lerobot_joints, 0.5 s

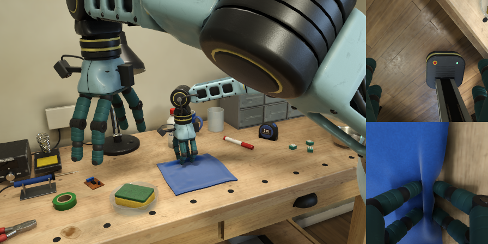R joints 83 30 -98 43 -83 79 -121, 609 -302 14, -4 4 -100, 68 -73 -5, 11, tips 19 -13 129, 19 14 130, -19 13 129, -19 -13 129. L joints 136 30 -127 74 -50 93 -58, 527 210 315, 0 0 -100, 0 -100 0, 112, tips 19 66 131, 19 -66 131, -19 -66 131, -19 66 131. Torso joints 698. Camera 225 620 524, 36 -86 -35, -93 -38 -3
{"right_j1.pos": 82.8, "right_j2.pos": 29.8, "right_j3.pos": -98.4, "right_j4.pos": 42.6, "right_j5.pos": -82.8, "right_j6.pos": 78.8, "right_j7.pos": -120.6, "right_grip.pos": 10, "right_thumb_x.pos": 18.6, "right_thumb_y.pos": -13.0, "right_thumb_z.pos": 129.3, "right_index_x.pos": 18.6, "right_index_y.pos": 14.3, "right_index_z.pos": 129.6, "right_middle_x.pos": -18.6, "right_middle_y.pos": 13.2, "right_middle_z.pos": 129.4, "right_ring_x.pos": -18.6, "right_ring_y.pos": -12.7, "right_ring_z.pos": 128.9, "left_j1.pos": 136.4, "left_j2.pos": 29.5, "left_j3.pos": -127.4, "left_j4.pos": 73.8, "left_j5.pos": -50.0, "left_j6.pos": 92.6, "left_j7.pos": -58.2, "left_grip.pos": 100, "left_thumb_x.pos": 18.6, "left_thumb_y.pos": 66.1, "left_thumb_z.pos": 131.0, "left_index_x.pos": 18.6, "left_index_y.pos": -66.1, "left_index_z.pos": 131.0, "left_middle_x.pos": -18.6, "left_middle_y.pos": -66.1, "left_middle_z.pos": 131.0, "left_ring_x.pos": -18.6, "left_ring_y.pos": 66.1, "left_ring_z.pos": 131.0, "t1.pos": 698.3}

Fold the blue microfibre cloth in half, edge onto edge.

{"right_j1.pos": 84.7, "right_j2.pos": 32.7, "right_j3.pos": -98.8, "right_j4.pos": 49.3, "right_j5.pos": -83.9, "right_j6.pos": 79.2, "right_j7.pos": -116.7, "right_grip.pos": 7, "right_thumb_x.pos": 18.6, "right_thumb_y.pos": -11.6, "right_thumb_z.pos": 130.1, "right_index_x.pos": 18.6, "right_index_y.pos": 11.8, "right_index_z.pos": 129.0, "right_middle_x.pos": -18.6, "right_middle_y.pos": 9.8, "right_middle_z.pos": 129.1, "right_ring_x.pos": -18.6, "right_ring_y.pos": -9.9, "right_ring_z.pos": 129.0, "left_j1.pos": 136.4, "left_j2.pos": 29.5, "left_j3.pos": -127.4, "left_j4.pos": 73.8, "left_j5.pos": -50.0, "left_j6.pos": 92.6, "left_j7.pos": -58.2, "left_grip.pos": 100, "left_thumb_x.pos": 18.6, "left_thumb_y.pos": 66.1, "left_thumb_z.pos": 131.0, "left_index_x.pos": 18.6, "left_index_y.pos": -66.1, "left_index_z.pos": 131.0, "left_middle_x.pos": -18.6, "left_middle_y.pos": -66.1, "left_middle_z.pos": 131.0, "left_ring_x.pos": -18.6, "left_ring_y.pos": 66.1, "left_ring_z.pos": 131.0, "t1.pos": 698.2}
